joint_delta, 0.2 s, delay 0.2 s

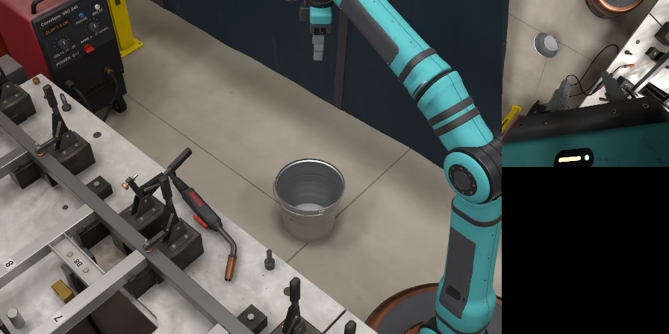R joints 56 2 68 4 111 -52, 392 -460 1231, 3 6 -100, 4 100 6, 60. Camera 515 750 2146, 3 -67 -74, -100 1 -5

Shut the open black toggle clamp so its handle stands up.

R504541538655492617500
